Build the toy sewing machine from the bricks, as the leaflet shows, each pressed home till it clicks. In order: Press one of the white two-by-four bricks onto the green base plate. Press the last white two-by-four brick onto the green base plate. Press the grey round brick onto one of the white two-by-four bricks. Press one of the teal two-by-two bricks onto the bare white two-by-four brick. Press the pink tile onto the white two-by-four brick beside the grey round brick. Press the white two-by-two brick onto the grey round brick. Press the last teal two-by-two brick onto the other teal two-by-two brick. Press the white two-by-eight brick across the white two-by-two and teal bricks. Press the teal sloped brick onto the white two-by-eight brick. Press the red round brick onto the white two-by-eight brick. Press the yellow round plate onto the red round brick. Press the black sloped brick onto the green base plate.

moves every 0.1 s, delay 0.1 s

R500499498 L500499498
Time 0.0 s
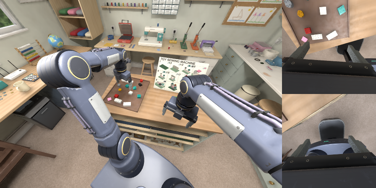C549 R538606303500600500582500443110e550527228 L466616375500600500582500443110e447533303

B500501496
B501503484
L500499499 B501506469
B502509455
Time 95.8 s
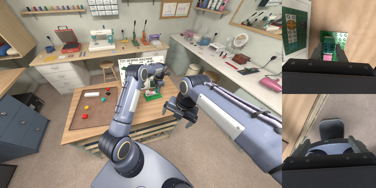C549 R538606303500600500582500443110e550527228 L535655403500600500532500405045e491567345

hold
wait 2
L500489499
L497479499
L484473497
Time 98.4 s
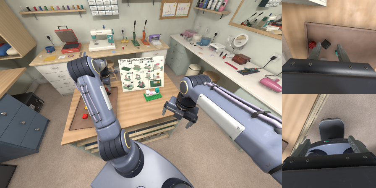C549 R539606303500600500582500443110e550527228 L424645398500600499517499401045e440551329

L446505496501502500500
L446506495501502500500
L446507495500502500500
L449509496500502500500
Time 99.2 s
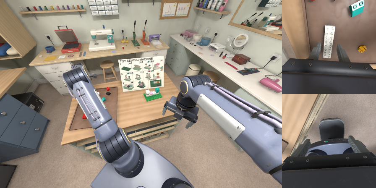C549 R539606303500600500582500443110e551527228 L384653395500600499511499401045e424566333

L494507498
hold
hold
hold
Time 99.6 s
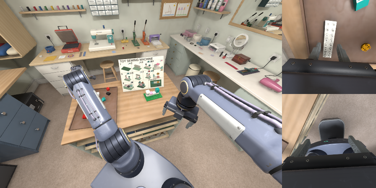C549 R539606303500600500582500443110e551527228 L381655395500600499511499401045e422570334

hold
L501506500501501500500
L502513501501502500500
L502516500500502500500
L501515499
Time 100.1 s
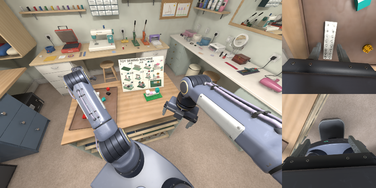C549 R539606303500600500582500443110e551527228 L381658396500600500510500400045e422571335

L500512498
L500508498
L500503498
hold
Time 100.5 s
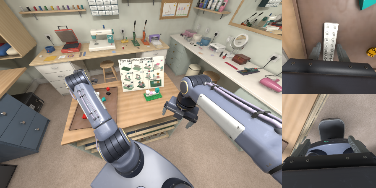C549 R539606303500600500582500443110e551527228 L381664396500600500509500400045e421573336

hold
L500499499500500500460
L500499499500500500460
L500499499500500500460
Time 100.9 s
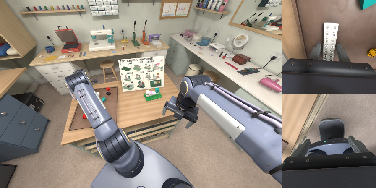C549 R539606303500600500582500443110e551527228 L381664396500600500509500400045e421573336

hold
L501498499500500500469
hold
hold
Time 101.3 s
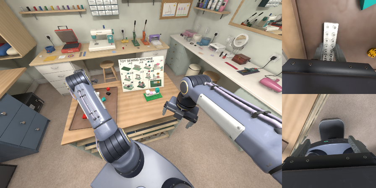C549 R539606303500600500582500443110e551527228 L381664396500600499509499400030e421574336

hold
L500499498
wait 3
L501490499
L501480499
L501471499
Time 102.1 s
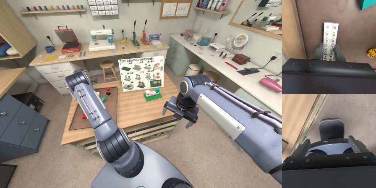C549 R539606303500600500582500443110e551527228 L382663395500600499509499400030e421573336

L500469498
L500479498
hold
L500499499
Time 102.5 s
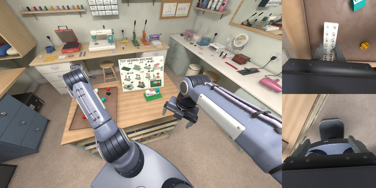C549 R539606303500600500582500443110e550527228 L381652395500600500509500400030e423568334

L500499499
L502498499
L511497499
L522496499501499500500
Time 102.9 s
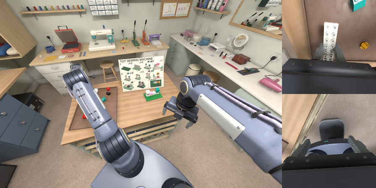C549 R539606303500600500582500443110e551527228 L382652395500600499509499400030e423568334

L537493501501498500500
L548490501500498500500
L555489502500498500500
L555490501500498500500
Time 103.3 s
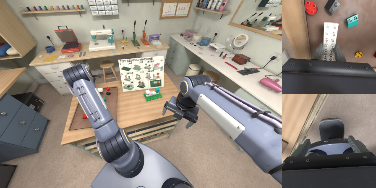C549 R539606303500600500582500443110e551527228 L396650396500600500511500401030e429560332

L555489500500497500500
L556489500
L557490499500497499500
L557492499499497499500
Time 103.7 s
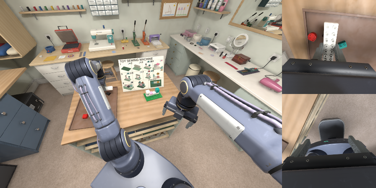C549 R539606303500600500582500443110e550527228 L420646397499600500515500401030e438552329

L557493499499497500500
L557493500500497500500
L556493500
L555494500500498500500
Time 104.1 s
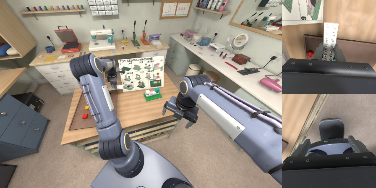C549 R539606303500600500582500443110e550527228 L444643397500600500519500402030e446547328

L555495501500497500500
L553496501500497499500
L556497501500497499500
L555499500500497500500
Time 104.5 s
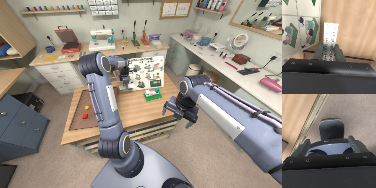C549 R538606303500600500582500443110e550527228 L468641398500600500523500403030e453547330

L557500500500497500500
L555501501501497500500
L556501501
L556501501500498499500
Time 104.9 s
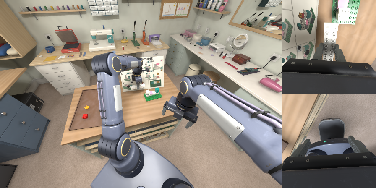C549 R538606303500600500582500443110e550527228 L492642399500600500528500404030e464549334

L553502501500498499500
L547504500500498500500
L536505499
L525505500
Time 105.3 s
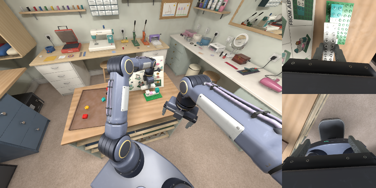C549 R538606303500600500582500443110e550527228 L515643400500600499530499405030e476554338

L517505500
L511506499
L506505498
L503504498
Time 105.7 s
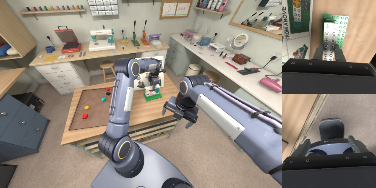C549 R538606303500600500582500443110e550527228 L523646400500600499531500405030e481557340

L501503498500499500500
L500502499
hold
hold
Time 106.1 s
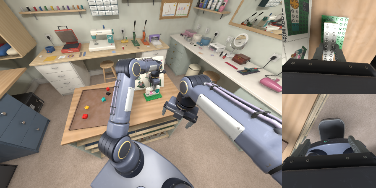C549 R538606303500600500582500443110e550527228 L524648400500600499531499405030e482558341

hold
hold
hold
L499499498
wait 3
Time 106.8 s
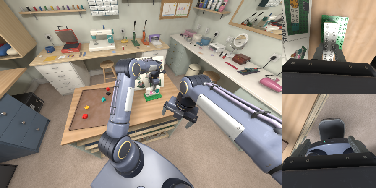C549 R538606303500600500582500443110e550527228 L523648400500600499531500405030e482558341

L500502499
L499505499
L499505499
L500503500
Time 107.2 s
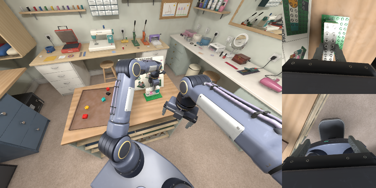C549 R538606303500600500582500443110e550527228 L523649400500600499531499405030e482558341

L500501499
L499501498501501500500
L499501497
L500501497500499500500
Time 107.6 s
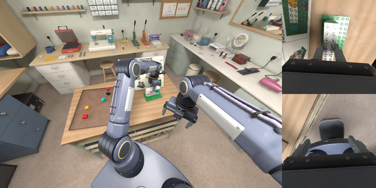C549 R538606303500600500582500443110e550527228 L523650400500600500531500405030e482558341

L501501498500499500500
L501501500500501500500
L501502500
L500505499500500500500
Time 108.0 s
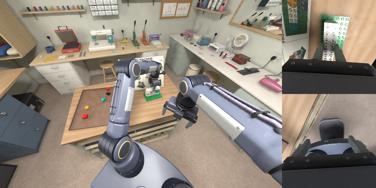C549 R538606303500600500582500443110e550527228 L523650400500600500531500405030e482558341

L500511498
L500515498
L500515498
hold
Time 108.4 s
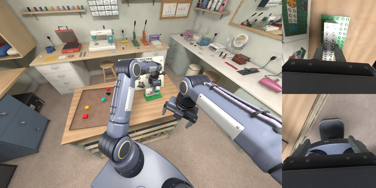C549 R538606303500600500582500443110e550527229 L523651400500600500531500405030e482559342

hold
L500507499
L500501499500500500515
L500499499
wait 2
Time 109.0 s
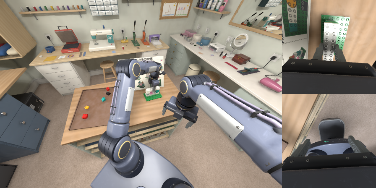C549 R538606303500600500582500443110e550527228 L523651400500600500531500405030e482559341

hold
hold
hold
hold
L499489499
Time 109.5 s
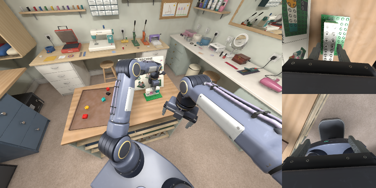C549 R538606303500600500582500443110e550527228 L523651400500600500531500405045e482559341

L496479499
L485473497500499500500
L471474494500498500500
L458481492500497500500
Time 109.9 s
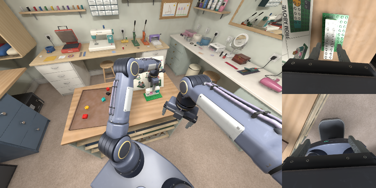C549 R538606303500600500582500443110e550527228 L520644399500600500531500405045e479555339

L451489490500496500500
L448495489499496501500
L448497488499496501500
L449499489500496500500
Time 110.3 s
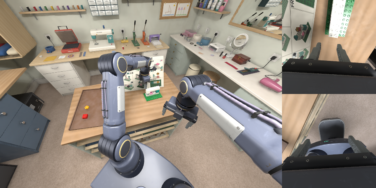C549 R538606303500600500582500443110e550527228 L501638396500600500536500407045e467547332

L447501489500495500500
L447503490500495500500
L446504490500495500500
L447505490500495500500
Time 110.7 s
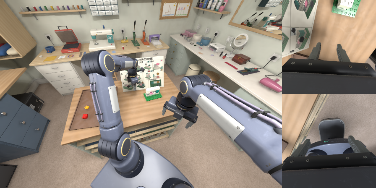C549 R538606303500600500582500443110e550527228 L478639392500600500543500410045e457543326

L449506490500495501500
L448507490500495501500
L447507489500495500500
L447508489500495500500
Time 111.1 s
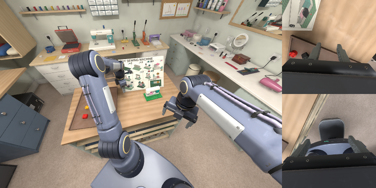C549 R538606303500600500582500443110e550527228 L455642388500600500549500413045e449542322

L448509489500495500500
L448510490500496500500
L449510490500496501500
L452512490500496501500
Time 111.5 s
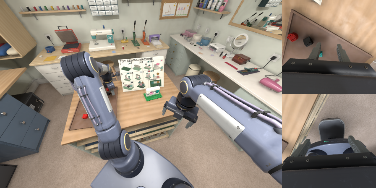C549 R538606303500600500582500443110e550527228 L432646384501600500555499417045e444543321

L459514492500497500500
L470514494501498500500
L481512495
L490509496500499501500
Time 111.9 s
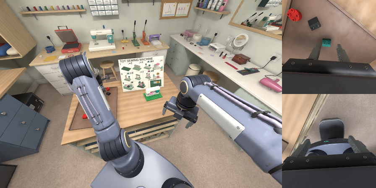C549 R539606303500600500582500443110e550527228 L415652381501600500559499419045e439546323

L496506498
L499504499
hold
hold
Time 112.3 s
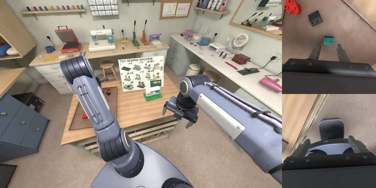C549 R539606303500600500582500443110e550527228 L412656380500600499560500420045e438548325

hold
L500504500500501500500
L500511501500502500500
L501515501
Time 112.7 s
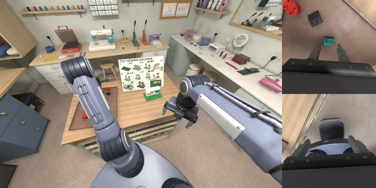C549 R539606303500600500582500443110e550527228 L412658381500600499559500419045e437549325

L501515500
L501512499
L500507498
L500503498
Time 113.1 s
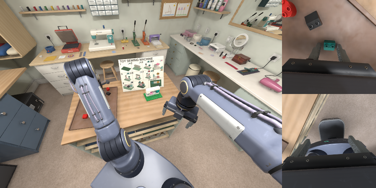C549 R539606303500600500582500443110e550527228 L412664381500600499558500419045e436552328

hold
hold
L501498499501500500460
L501498499501500500460
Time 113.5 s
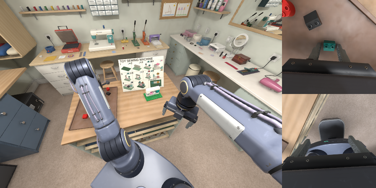C549 R539606303500600500582500443110e550527228 L412664381500600500558500419045e436552329

L500499499500500500460
L500499499500500500460
hold
hold
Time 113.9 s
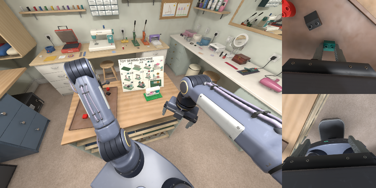C549 R539606303500600500582500443110e550527228 L412664381500600500558500419030e436552329

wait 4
L501490498
L501480498
L501471499
L500470499
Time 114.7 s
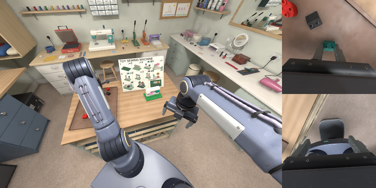C549 R539606303500600500582500443110e550527228 L412660381500600500558500419030e437550326

L500480498
L500492498
hold
hold
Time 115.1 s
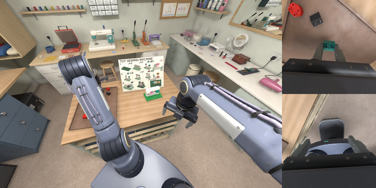C549 R539606303500600500582500443110e550527228 L412652381500600500558500419030e438547323

L510498501500501500500
L522496502
L536494504500502500500
L547492506500504500500
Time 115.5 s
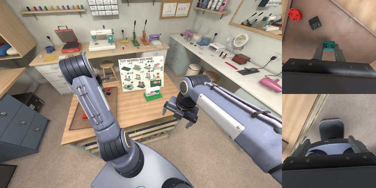C549 R539606303500600500582500443110e550527228 L416651382500600500558500418030e439546323

L551491507500505500500
L552491507500505499500
L554491507500505499500
L553491506500505500500
